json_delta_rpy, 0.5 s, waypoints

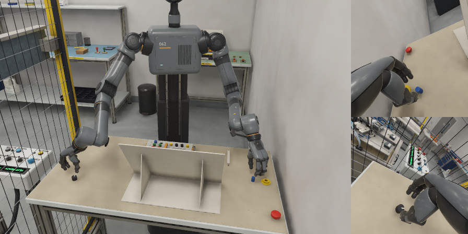R 515 -516 69, 0 0 -100, -50 -86 0, 45, tips 17 16 123, 26 78 125, 6 78 124, -13 40 66. L 593 325 65, 0 0 -100, -97 -26 0, 35, tips 17 -21 123, 26 -72 125, 6 -72 125, -13 -40 66. Camera 1590 -120 863, -89 7 -45, 8 100 0

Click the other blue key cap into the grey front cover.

{"right": {"position": {"x": -0.1, "y": 0.0, "z": 0.0}, "thumb": {"thumb_x": 0.1, "thumb_y": -0.3, "thumb_z": 0.0}, "index": {"index_x": -0.1, "index_y": 0.2, "index_z": 0.0}, "middle": {"middle_x": 0.0, "middle_y": -0.5, "middle_z": 0.0}, "ring": {"ring_x": -0.2, "ring_y": 0.0, "ring_z": 0.1}}, "left": {"position": {"x": -0.8, "y": 0.3, "z": -31.4}, "grip": 0.22, "thumb": {"thumb_x": 0.5, "thumb_y": -7.2, "thumb_z": -1.0}, "index": {"index_x": 0.0, "index_y": 3.2, "index_z": -0.5}, "middle": {"middle_x": 0.0, "middle_y": 3.8, "middle_z": -1.0}, "ring": {"ring_x": 0.0, "ring_y": 0.0, "ring_z": -1.0}}}
